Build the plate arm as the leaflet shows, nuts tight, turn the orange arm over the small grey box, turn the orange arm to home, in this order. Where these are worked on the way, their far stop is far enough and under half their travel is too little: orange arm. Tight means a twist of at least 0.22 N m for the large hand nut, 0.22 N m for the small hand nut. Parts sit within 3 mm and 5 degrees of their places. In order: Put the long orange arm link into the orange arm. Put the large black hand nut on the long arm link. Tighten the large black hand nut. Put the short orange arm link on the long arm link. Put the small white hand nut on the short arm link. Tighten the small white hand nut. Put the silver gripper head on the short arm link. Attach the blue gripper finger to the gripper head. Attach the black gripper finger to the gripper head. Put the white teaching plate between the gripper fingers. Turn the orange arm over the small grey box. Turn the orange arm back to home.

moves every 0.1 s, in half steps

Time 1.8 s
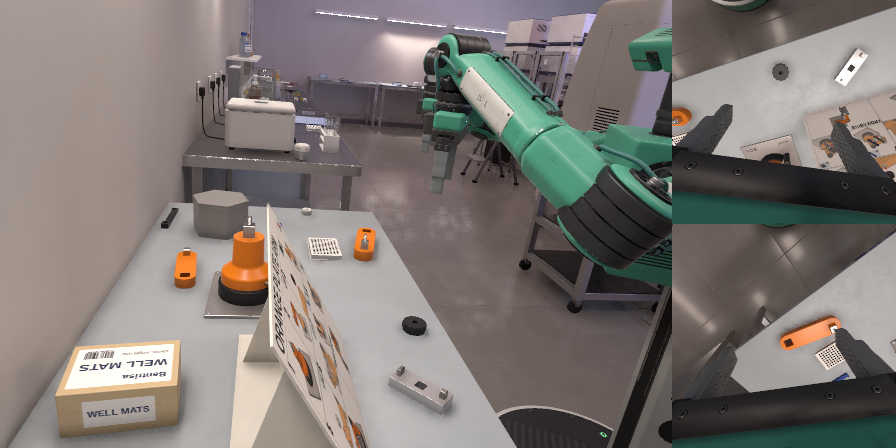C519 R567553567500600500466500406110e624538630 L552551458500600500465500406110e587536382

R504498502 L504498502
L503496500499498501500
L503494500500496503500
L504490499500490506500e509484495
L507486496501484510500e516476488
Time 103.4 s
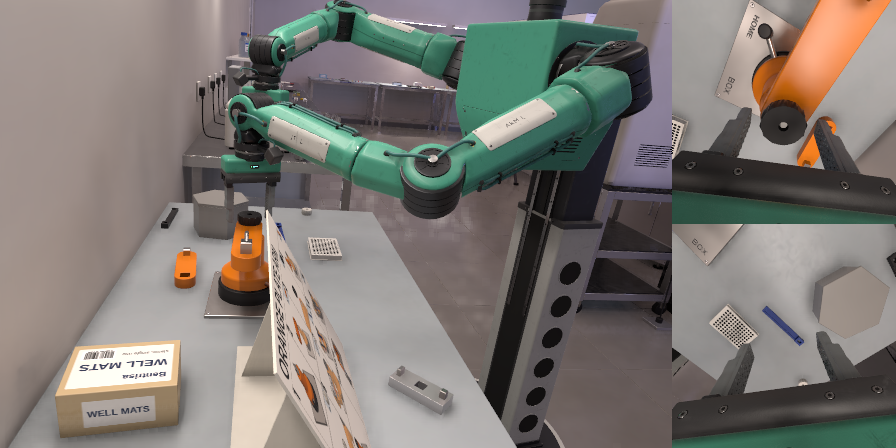C519 R459556554500600500408500539071e503476633 L463584482500600500413500451070e544544440

L504498499500436500500
L504498499500438500500
L504498499500438500500
L504498499500436500500
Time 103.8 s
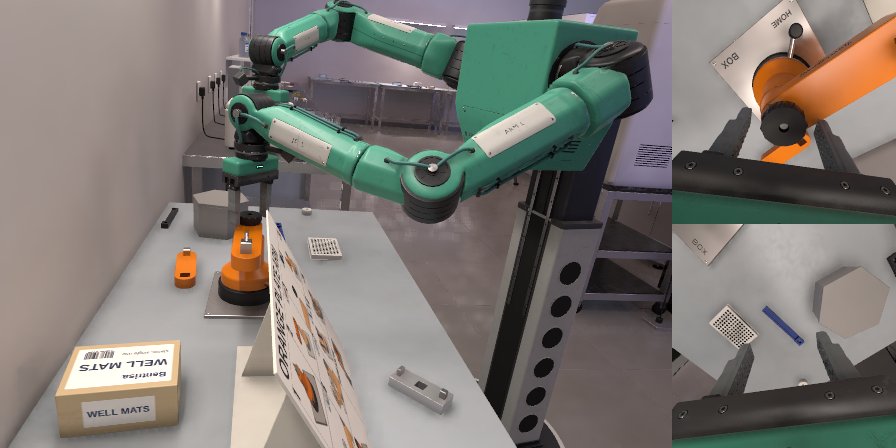C519 R459556554500600500408500539071e503476633 L463584482501600500443500417070e545548442

L503498500500436500500
L503498500500436500500
L503498500500442500500
L501498499499464501500
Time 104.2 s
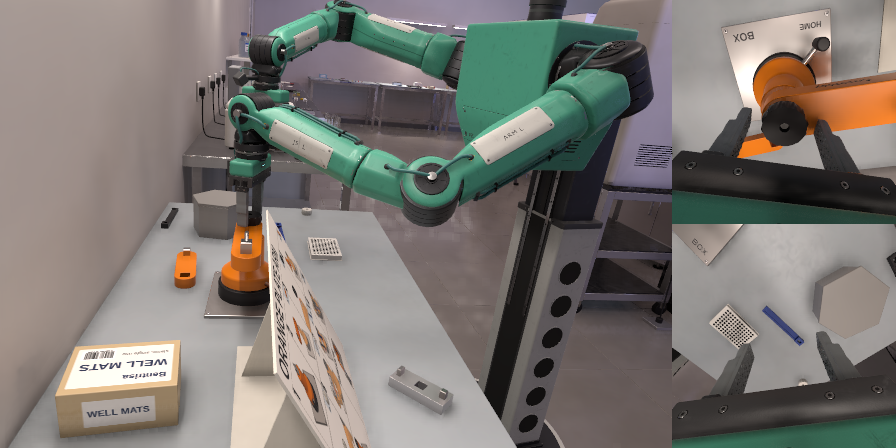C519 R459556554500600500408500539071e503476633 L463584483501600500483500401070e546550445

hold
L503498497
hold
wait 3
L503498497501500501495
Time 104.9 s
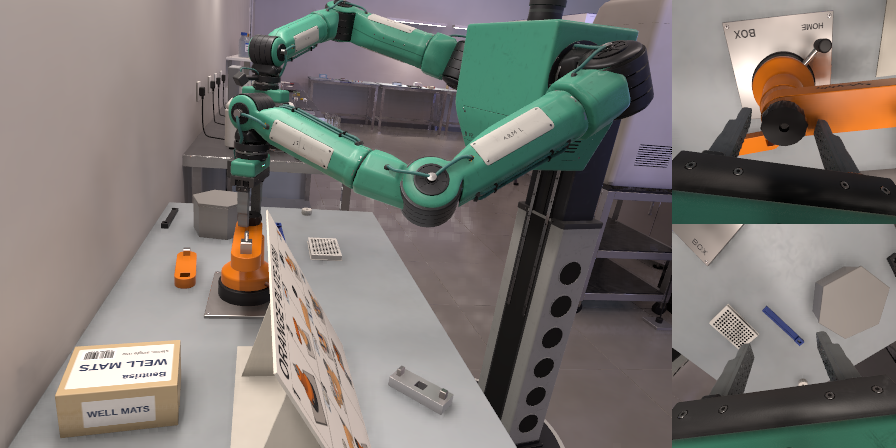C519 R459556554500600500408500539071e503476633 L463584482500600499485500401070e546551446

hold
L504498499500500500495
L503498500500500500495
L503498500500500500495
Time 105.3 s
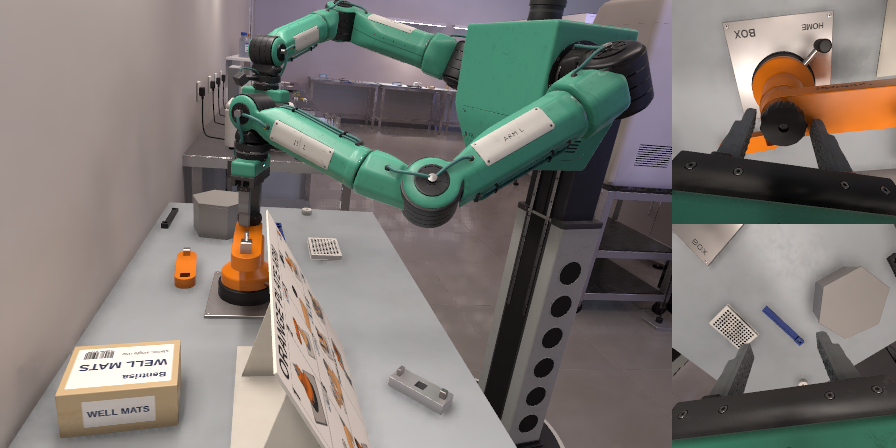C519 R459556554500600500408500539071e503476633 L463584482500600500485500401057e546551446

L501498499500500500495
L503498500500500500495
L504498499500500500495
L504498499500500500495
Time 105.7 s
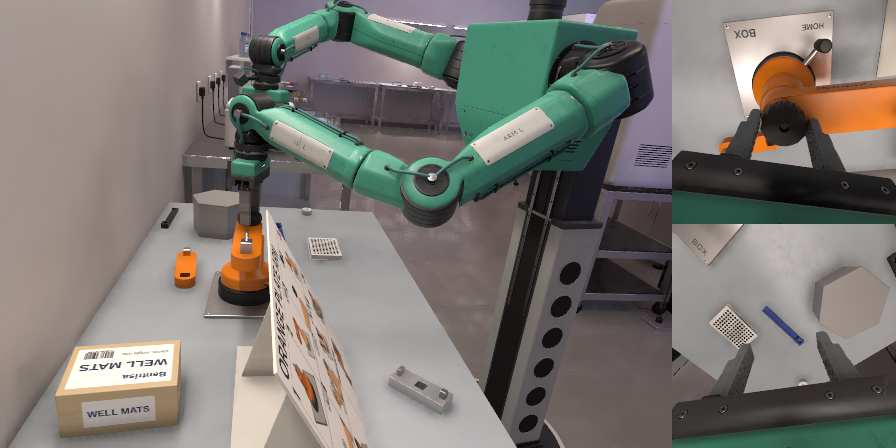C519 R459556554500600500408500539071e503476633 L463584482500600500485500401047e546551446

L503498497500500500495
L501498499500500500495
hold
L501498499501500501495
hold
hold
hold
L503498497500500500500
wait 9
L503498500
